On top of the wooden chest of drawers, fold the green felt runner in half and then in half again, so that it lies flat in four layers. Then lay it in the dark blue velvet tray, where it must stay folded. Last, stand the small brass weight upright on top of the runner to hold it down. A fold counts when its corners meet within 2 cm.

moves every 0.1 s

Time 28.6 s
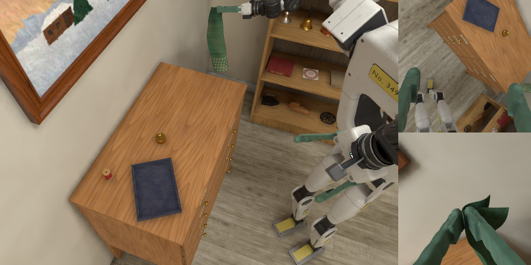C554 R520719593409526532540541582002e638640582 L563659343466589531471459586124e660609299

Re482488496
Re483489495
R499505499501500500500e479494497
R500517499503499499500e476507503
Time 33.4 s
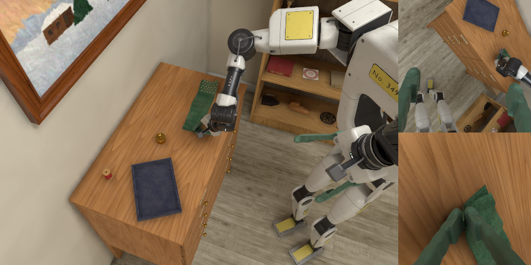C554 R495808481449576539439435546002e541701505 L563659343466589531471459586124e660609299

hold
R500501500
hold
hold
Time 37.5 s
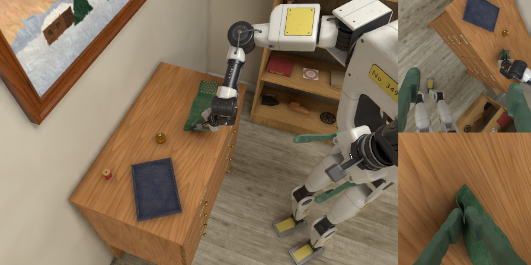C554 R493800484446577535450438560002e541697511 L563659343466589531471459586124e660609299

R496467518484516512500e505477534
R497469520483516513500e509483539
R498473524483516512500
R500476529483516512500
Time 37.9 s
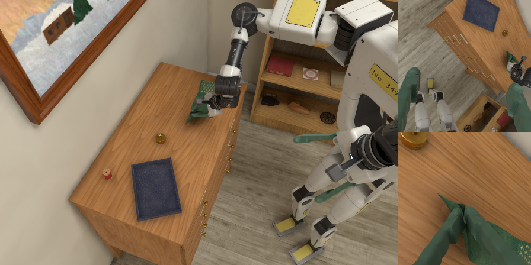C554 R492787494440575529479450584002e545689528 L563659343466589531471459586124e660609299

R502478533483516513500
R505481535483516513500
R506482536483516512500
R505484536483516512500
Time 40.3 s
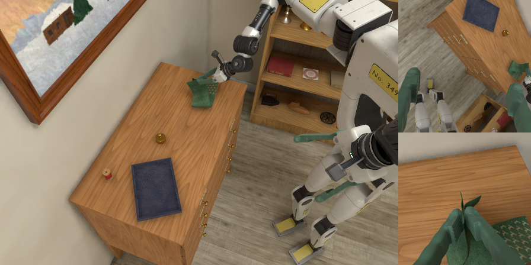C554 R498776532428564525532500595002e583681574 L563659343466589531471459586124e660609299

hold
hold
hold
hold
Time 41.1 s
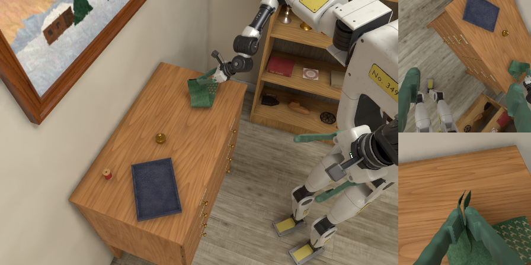C554 R498776532428564525532500595002e583681574 L563659343466589531471459586124e660609299

hold
hold
hold
hold
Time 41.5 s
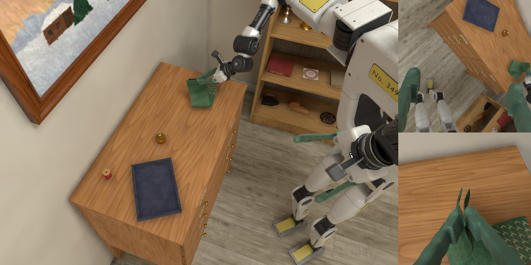C554 R498776532428564525533500595002e583681574 L563659343466589531471459586124e660609299

hold
hold
hold
hold
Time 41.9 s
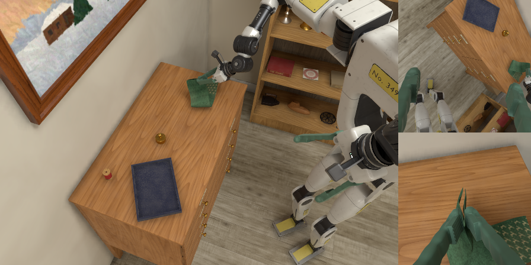C554 R498776532428564525532500595002e583681574 L563659343466589531471459586124e660609299

hold
hold
hold
hold
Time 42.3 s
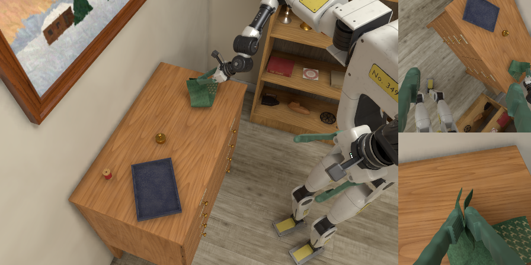C554 R498776532428564525532500595002e583681574 L563659343466589531471459586124e660609299

hold
hold
R499502508492507502500
R499504516484515503500
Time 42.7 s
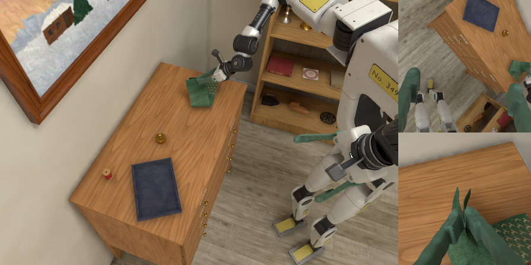C554 R498777535429565526540508591002e584681575 L563659343466589531471459586124e660609299

R499505519481518502500
R499505519481518502500
R499505520481518503500
R499506519480518503500
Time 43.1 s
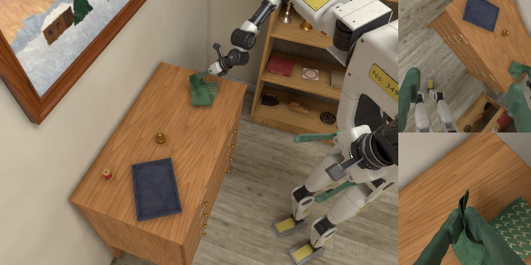C554 R497780543433570525562534571002e587680577 L563659343466589531471459586124e660609299

R499506518480518502500
R500505519481518502500
R501506518481518503500
R501508517481518503500
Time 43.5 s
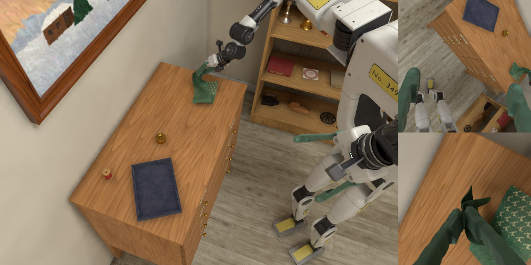C554 R497782551437575521576553538002e592679579 L563659343466589531471459586124e660609299

R504511518481518503500
R507513519480518502500
R509516519480518503500
R512518517482517503500
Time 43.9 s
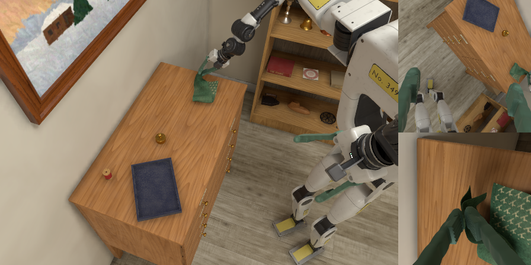C554 R500789560439578516579562499002e596678581 L563659343466589531471459586124e660609299

R515518513487513502500
R516518509492508501500
R517519506496504500500
R518519503
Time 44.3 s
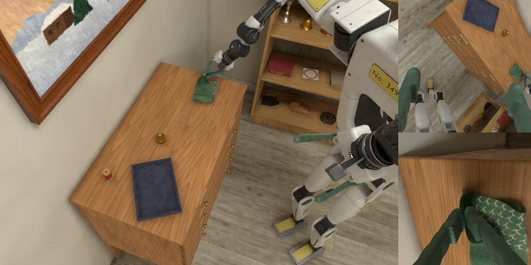C554 R508797563440579514577561484002e597677582 L563659343466589531471459586124e660609299

R520519502
R519518501
R518517501
R516516501
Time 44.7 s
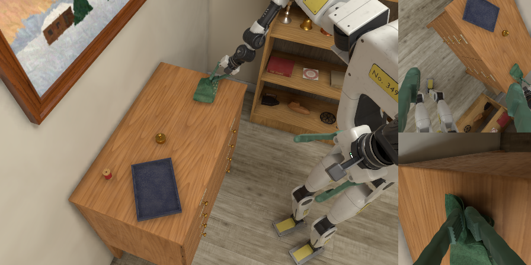C554 R516805564440579513577561484002e596678581 L563659343466589531471459586124e660609299

R509509501
R503503501
hold
hold
R492492497
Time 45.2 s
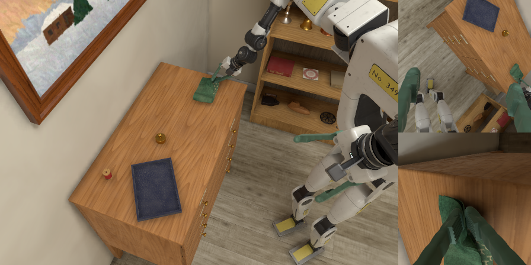C554 R517806564440579513577562484002e595679581 L563659343466589531471459586124e660609299

R483484495
R478480494
R478479493
R478479493
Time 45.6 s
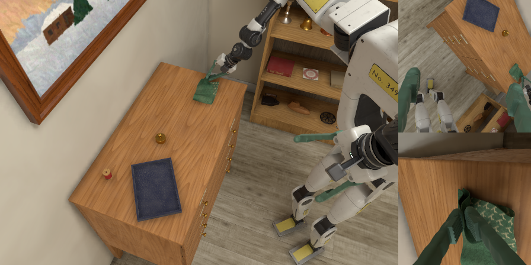C554 R509798562440579513577561484002e596678581 L563659343466589531471459586124e660609299

R480482493
R492493496500500501500
R506507499
R513514501
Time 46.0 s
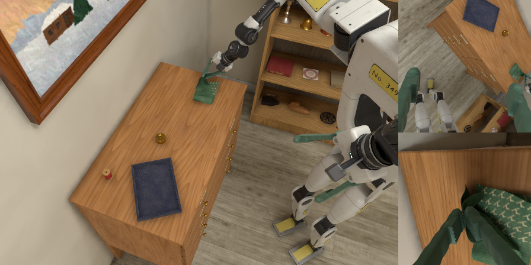C554 R506795560440579514577562484002e596678581 L563659343466589531471459586124e660609299

R515516501
R516517501
R516516501
R515515501
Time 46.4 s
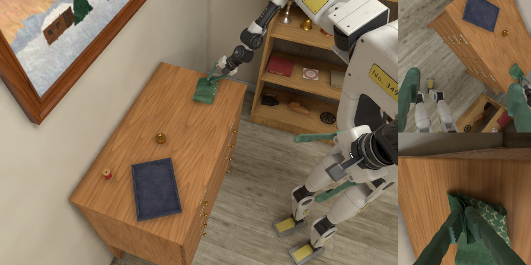C554 R512803560440579514577562484002e594679581 L563659343466589531471459586124e660609299

R513514501
R508509501
R503503500
hold
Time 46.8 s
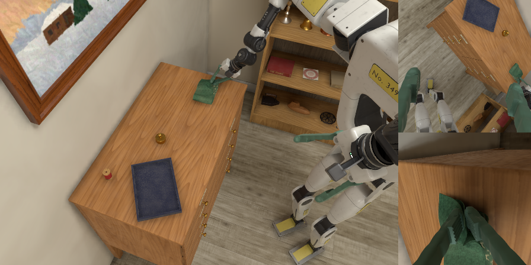C554 R516806561439578513577562484003e594680580 L563659343466589531471459586124e660609299

hold
R502497500500500500515
R503493499500500500521
R506489498
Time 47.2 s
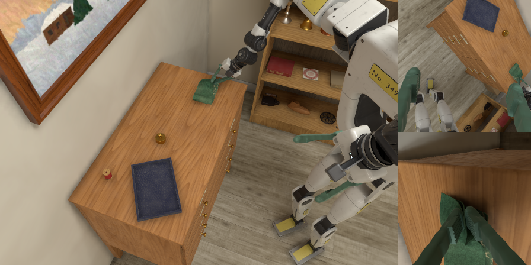C554 R517805560439578513577562484005e595679581 L563659343466589531471459586124e660609299

R508485498500500500523
R511482497e521491508
R512479495500499499511
R508478491502494497500
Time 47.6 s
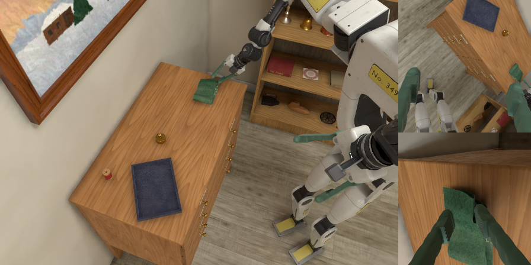C554 R521797559440579513577562484035e603675584 L563659343466589531471459586124e660609299

R503478486505488495516
R497479480507483493500
R491480477508479491518
R487484479509478491500
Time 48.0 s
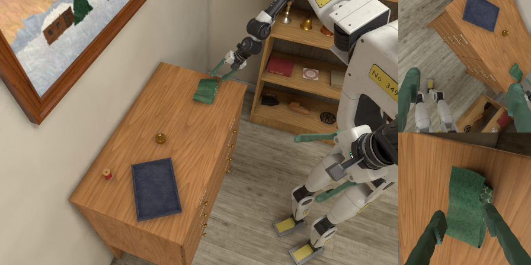C554 R521788551445583507583554510059e607672585 L563659343466589531471459586124e660609299

R485488482509478491518
R485492486509478490500
R486495490509478490518
R486498491510477490500
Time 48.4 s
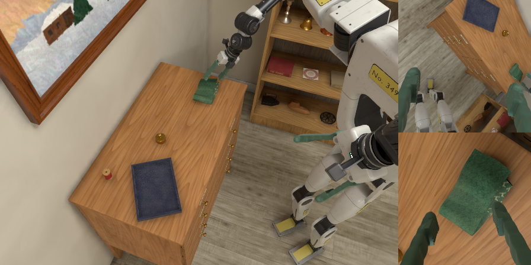C554 R515784545456590502580539545084e599674583 L563659343466589531471459586124e660609299

R485499492510477490517
R484499493509478491500
R484499493509478491517
R484499493510477490500
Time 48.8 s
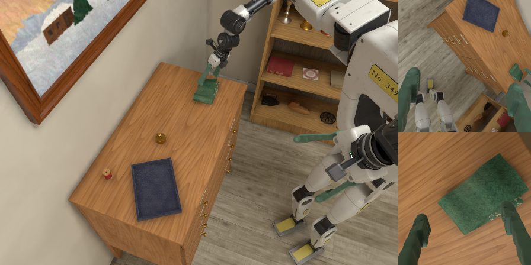C554 R508783541468595502563520575109e588678577 L563659343466589531471459586124e660609299

R483499493510478490515
R484499493509479492500
R487500494508482493500e473503481
R492500497505490495500
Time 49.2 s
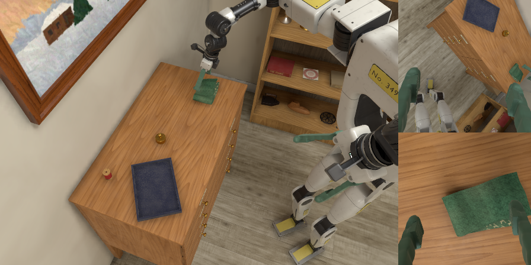C554 R501783538479598507537502593124e575681569 L563659343466589531471459586124e660609299

hold
hold
R500500500500500501500
R500500500
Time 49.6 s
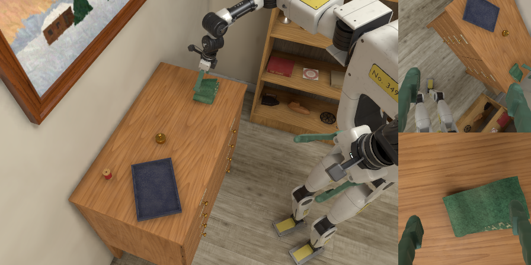C554 R500783538480598508534500594124e573681568 L563659343466589531471459586124e660609299

hold
R499499500
R499498500 L499504499500500499500
Re500504502 L498509499e495507496
